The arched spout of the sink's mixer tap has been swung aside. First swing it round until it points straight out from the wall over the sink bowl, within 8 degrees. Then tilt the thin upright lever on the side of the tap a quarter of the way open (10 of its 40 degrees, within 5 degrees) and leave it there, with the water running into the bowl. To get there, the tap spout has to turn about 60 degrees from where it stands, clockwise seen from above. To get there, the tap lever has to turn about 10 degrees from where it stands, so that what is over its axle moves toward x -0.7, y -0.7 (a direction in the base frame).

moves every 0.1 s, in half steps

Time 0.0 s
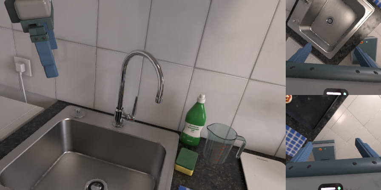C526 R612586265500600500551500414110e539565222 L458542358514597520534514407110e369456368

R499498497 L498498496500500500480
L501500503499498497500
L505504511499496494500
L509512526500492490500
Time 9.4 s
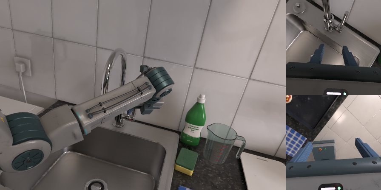C526 R612586265500600500551500414110e539565222 L508605421478581555595505530046e447580337

L516516619517488500500
L493512609516488501500
L477510591513488502500
L469506573508488503500
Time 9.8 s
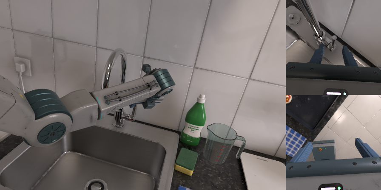C526 R612586265500600500551500414110e539565222 L508609440472576559592504538046e455569346

L472502551505490503500
L479500531503492502500
L489500512503494502500
hold
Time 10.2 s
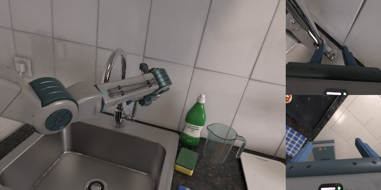C526 R612586265500600500551500414110e539565222 L505610446468574559590505543046e457564350

hold
hold
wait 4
L498494496
hold
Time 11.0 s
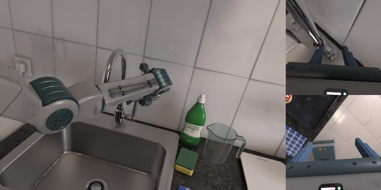C526 R612586265500600500551500414110e539565222 L505610446468574559590505543046e457564350

hold
hold
L498496499500500500460
hold
hold
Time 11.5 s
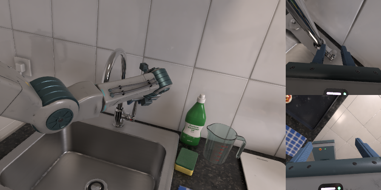C526 R612586265500600500551500414110e539565222 L505609446468574559590505543028e457564350

hold
hold
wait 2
L497494493504500498500
L497494491508500498500
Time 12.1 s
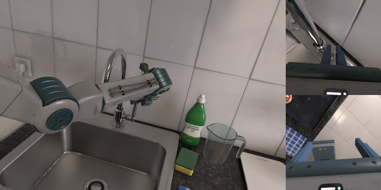C526 R612586265500600500551500414110e539565222 L505609446468574559590505543012e457564350

L495494487515500496500
L494494484521500495500
L494494484521500495500
L494494484518500495500
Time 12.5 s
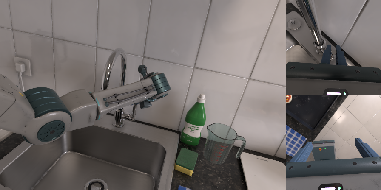C526 R612586265500600500551500414110e539565222 L505609444470568566590498543012e454570346

L495494487514500497500
L495494489509500497500
L496496492506500499500
L497496493
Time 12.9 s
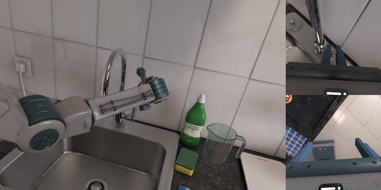C526 R612586265500600500551500414110e539565222 L504609443471565570590494543012e452573344

hold
hold
L496496495500500500535
hold
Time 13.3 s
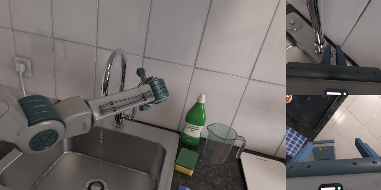C526 R612586265500600500551500414110e539565222 L504609443471564571590494543012e452573344

hold
hold
hold
L498494496
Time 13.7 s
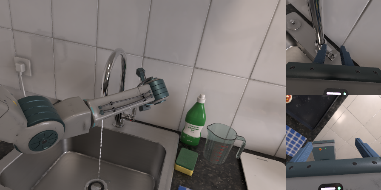C526 R612586265500600500551500414110e539565222 L504609443471564571590494543045e452573344

L499494497
hold
hold
L499496497
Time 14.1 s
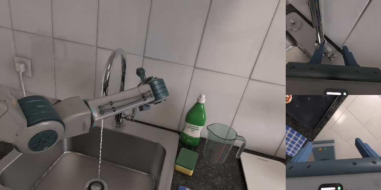C526 R612586265500600500551500414110e539565222 L504609443471564571590494543047e452573344

hold
hold
L499494497
L503492492
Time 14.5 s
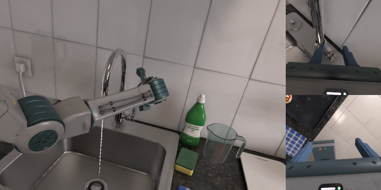C526 R612586265500600500551500414110e539565222 L504609443471564571590494543047e452573344

L506488487498500499500
L515480474494500498500
L526468462491500499500
L538454444487502498500
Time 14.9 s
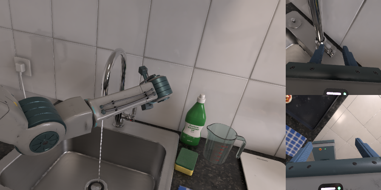C526 R612586265500600500551500414110e539565222 L507606439471567569590495543047e453573343

L546444429483502496500
L548438419479504495500
L546438415478506497500
L538442422478506497500
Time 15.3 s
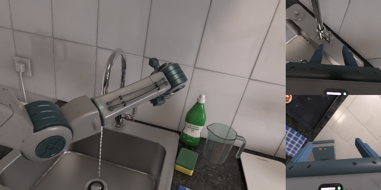C526 R612586265500600500551500414110e539565222 L516596426474575561591497541047e458573339

L533448430481506496500
L523458445485504497500
L516470458489504498500
L508482474
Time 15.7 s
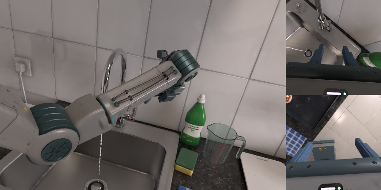C526 R612586265500600500551500414110e539565222 L521589415478581554592500538047e462572336

hold
hold
hold
hold
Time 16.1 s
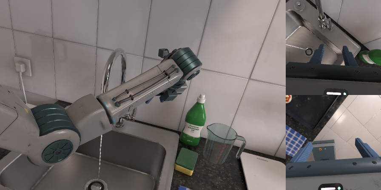C526 R612586265500600500551500414110e539565222 L521588414478582553593500538047e462572336

hold
hold
hold
hold
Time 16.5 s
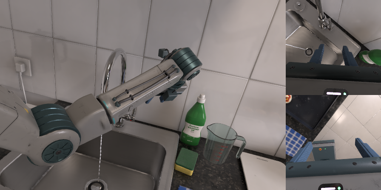C526 R612586265500600500551500414110e539565222 L521588414478582553593500538047e462572336

hold
hold
hold
hold
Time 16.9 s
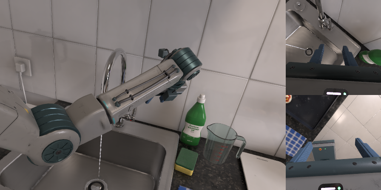C526 R612586265500600500551500414110e539565222 L521588414478582553593500538047e462572336

hold
hold
hold
hold
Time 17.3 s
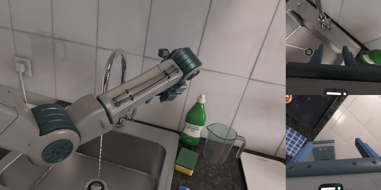C526 R612586265500600500551500414110e539565222 L521588414478582553593500538047e462572336

done
